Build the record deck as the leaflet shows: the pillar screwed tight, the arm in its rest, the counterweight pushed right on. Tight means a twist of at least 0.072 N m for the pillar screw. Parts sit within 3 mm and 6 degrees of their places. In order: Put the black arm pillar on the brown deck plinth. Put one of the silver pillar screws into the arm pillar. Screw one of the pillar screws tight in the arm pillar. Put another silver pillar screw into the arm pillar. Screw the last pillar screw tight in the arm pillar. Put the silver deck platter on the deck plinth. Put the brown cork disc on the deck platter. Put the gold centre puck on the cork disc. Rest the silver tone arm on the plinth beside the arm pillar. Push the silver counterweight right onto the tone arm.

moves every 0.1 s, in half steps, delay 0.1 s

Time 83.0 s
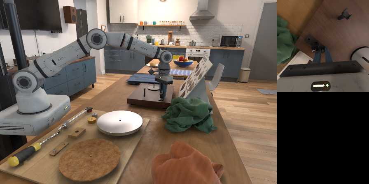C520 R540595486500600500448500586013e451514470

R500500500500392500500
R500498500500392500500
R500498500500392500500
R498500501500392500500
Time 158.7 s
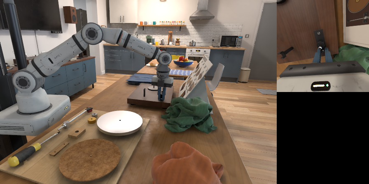C520 R537596472500600500593500463013e448508463

R500498500500470500500
R500498500500438500500
R500498500500420500500
R500500500500416500500
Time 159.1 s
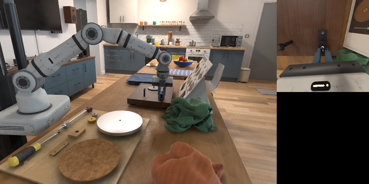C520 R537595472500600500600500491013e448508463

R500500500500414500500
R499500498500418500500
R499498498500446500500
R500498500500478500500
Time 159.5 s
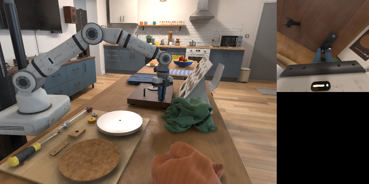C520 R536595471500600500587500550013e448508463

hold
R498500501500500500494
hold
hold
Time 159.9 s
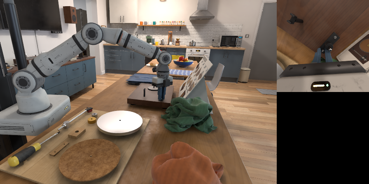C520 R536595472500600500586500551011e448508463

hold
R500500500500506500500
R500500500500540500497
R500500500500580500500
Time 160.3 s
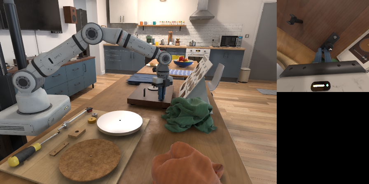C520 R536595472500600500588500548008e448508463

R500500500500604500500
R500500500500608500500
R500500500499608498500
R500500500499610498500
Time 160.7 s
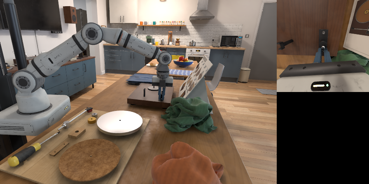C520 R536595472500600500597500477008e448508463

R500500500500610500500
R500500500500604500505
R500500500500570500500
hold
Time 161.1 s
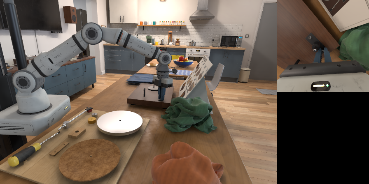C520 R537595471500600499556499417013e448508463

hold
R500498500500496500500
R500498500500460500500
R500500500500420500500
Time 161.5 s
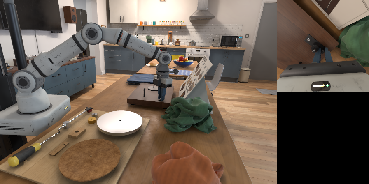C520 R537595471500600500554500416013e448508463

R500500500500396500500
R498500501500392500500
R498498501500390500500
R500498500500390500500
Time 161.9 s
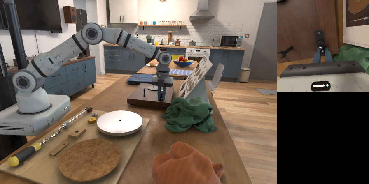C520 R537596472500600500596500473013e448508463

R500498500500390500500
R499500498500396500500
R500500500500430500500
R500500500
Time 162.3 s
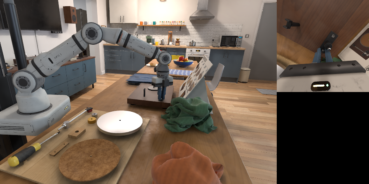C520 R536595472500600500589500546013e448508463

hold
R500498500500500500493
hold
hold
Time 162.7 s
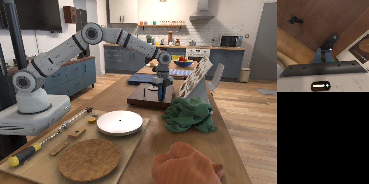C520 R537595472500600500586500551013e448508463

R500500500
R500500500500506500500
R500500500500540500500
R500500500500580500497
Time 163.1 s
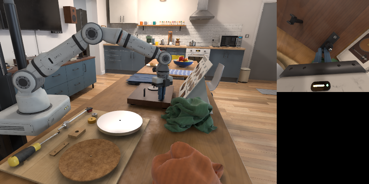C520 R536595472500600500588500548008e448508463

R500500500500604500500
R500500500500608500500
R500500500500608500500
R500500500500610500500
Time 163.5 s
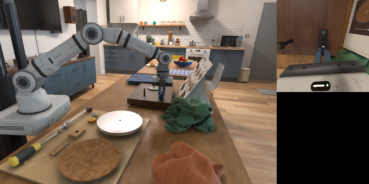C520 R536595471500600500597500477008e448508463

R500500500500610500500
R500500500500604500505
R500500500500570500500
hold
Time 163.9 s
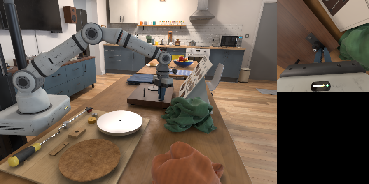C520 R536595471500600500556500417008e448508463

hold
R498500501500496500500
R498500501500462500500
R500500500500420500500
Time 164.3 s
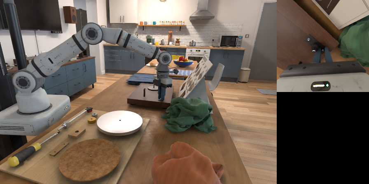C520 R536595472500600500554500416013e448508463

R500498500500396500500
R500500500500390500500
R500500500500390500500
R500500500500390500500
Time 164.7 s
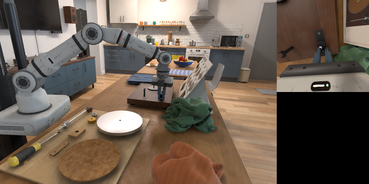C520 R536595472500600500596500474013e448508463

R500498500500392500500
R500498500502396499500
R500500500502430499500
R500500500500470500500
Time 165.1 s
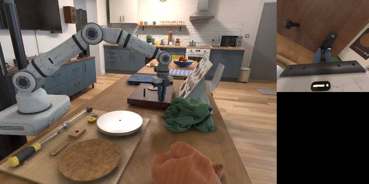C520 R537595472500600500587500549013e448508463

hold
R500498500500500500494
hold
hold
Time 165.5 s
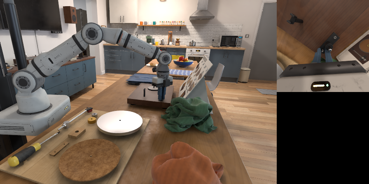C520 R537595472500600500586500551011e448508463

hold
R500500500500506500500
R501500502500540500497
R501500502500580500500
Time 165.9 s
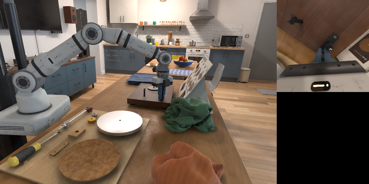C520 R536595472500600500591500542008e448508463

R501500502499604498500
R501500502499610498500
R501500502500610500500
R501500502502610499500
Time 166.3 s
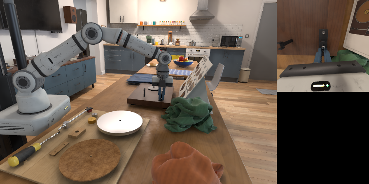C520 R536595472500600500597500477008e448508463

R501500502502610499500
R501500502500606500505
R500500500500570500500
R500500500500530500500
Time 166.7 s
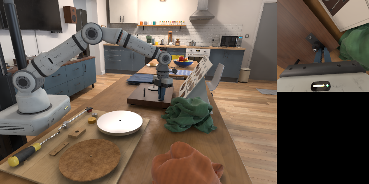C520 R536595471500600500556500417008e448508463

hold
hold
hold
R500498500500456500500
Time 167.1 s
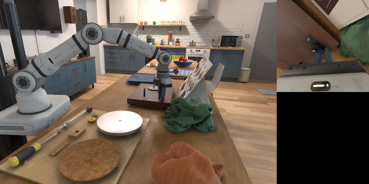C520 R537595471500600500551500414013e448508463

R500498500500412500500
R500500500500392500500
R500500500500392500500
R500500500500390500500
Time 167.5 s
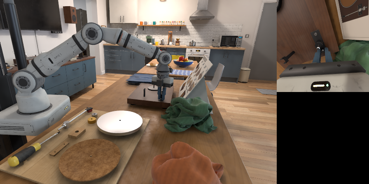C520 R537595472500600500594500466013e448508463

R498498501500390500500
R498498501500390500500
R500498500500398500500
R500500500500434500500
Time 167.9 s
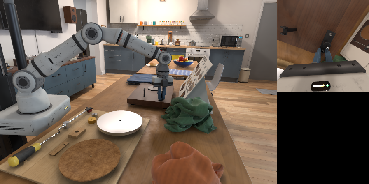C520 R536595472500600500594500533013e448508463

hold
hold
R500498500500500500494
hold
hold
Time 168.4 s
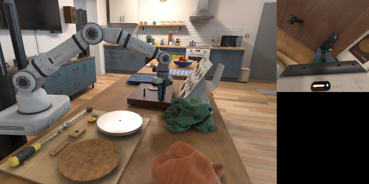C520 R536595472500600500586500551013e448508463

hold
hold
R500500500500500500497
R500500500502508499500
R500500500502544499500
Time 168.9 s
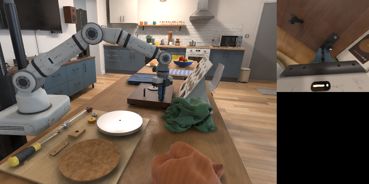C520 R536595472500600500586500551008e448508463

R500500500500584500500
R500500500500604500500
R500500500500608500500
R500500500500610500500
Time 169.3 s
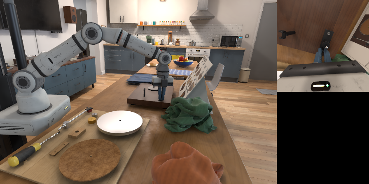C520 R536595472500600500600500504008e448508463

R500500500500610500500
R500500500500610500500
R500500500500602500505
R500500500500566500500
